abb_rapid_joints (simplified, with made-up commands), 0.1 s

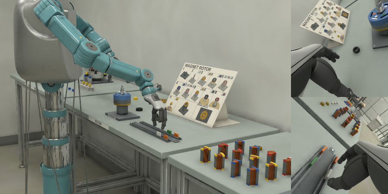R joints 46 34 -65 60 19 -69 97, 532 -399 58, 0 0 -100, 50 -87 0, 30, tips 15 16 125, 15 78 126, 6 44 74. L joints 32 69 -72 132 16 -53 60, 330 230 153, 0 0 -100, -94 34 0, 96, tips 15 13 123, 22 -106 124, 4 -106 125. Torso joints 495. Base. Camera 430 -2204 551, 2 98 -20, 100 -2 1
T_ROB_R: MoveAbsJ [45.6,34.5,-64.5,59.6,19.4,-69.0,97.4], v10, fine, tool0;
T_ROB_R: g_MoveTo 29.8;
T_ROB_R: Set_thumb [15.3,15.9,124.6];
T_ROB_R: Set_index [15.4,77.7,125.6];
T_ROB_R: Set_middle [6.3,43.7,74.2];
T_ROB_L: MoveAbsJ [32.2,68.6,-72.4,131.9,16.2,-53.0,60.1], v10, fine, tool0;
T_ROB_L: g_MoveTo 96.0;
T_ROB_L: Set_thumb [15.2,12.7,122.8];
T_ROB_L: Set_index [21.6,-106.1,124.0];
T_ROB_L: Set_middle [4.2,-106.5,125.0];
Set_torso [495.4];
Set_base [0.0,0.0,0.0];

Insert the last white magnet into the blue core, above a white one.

T_ROB_R: MoveAbsJ [45.3,31.8,-64.8,54.3,18.7,-65.8,96.7], v300, fine, tool0;
T_ROB_R: g_MoveTo 22.5;
T_ROB_R: Set_thumb [15.3,20.9,124.6];
T_ROB_R: Set_index [15.4,72.7,125.6];
T_ROB_R: Set_middle [6.3,43.7,74.3];
T_ROB_L: Set_thumb [15.3,13.0,122.7];
T_ROB_L: Set_index [21.5,-106.5,124.0];
T_ROB_L: Set_middle [3.8,-106.3,125.4];
Set_base [0.0,-0.2,0.0];
